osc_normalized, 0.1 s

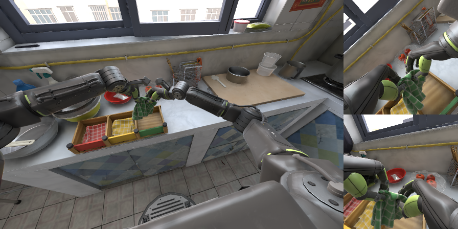R 593 -12 179, 0 72 -70, 100 5 5, 0, tips 17 44 121, 23 60 125, 4 57 124, -10 43 56, -22 42 51. L 576 33 213, 3 -4 -100, -98 20 -4, 0, tips 23 -48 121, 17 -60 126, 6 -46 121, -10 -43 56, -22 -42 51. Base. Head -15 48. Camera 100 -21 605, 64 -17 -74, -26 -97 0

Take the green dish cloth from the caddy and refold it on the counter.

[0.000, -0.001, 0.006, -0.017, -0.008, 0.014, 1.00, 0.000, 0.000, 0.000, 0.000, 0.000, 0.000, 0.000, 0.000, 0.000, 0.000, 0.000, 0.000, 0.000, 0.000, 0.000, -0.006, 0.000, 0.000, -0.013, 0.004, 0.000, 1.00, 0.000, 0.000, 0.000, 0.000, 0.000, 0.000, 0.000, 0.000, 0.000, 0.000, 0.000, 0.000, 0.000, 0.000, 0.000, 0.000, 0.000, 0.000, 0.000, 0.000]
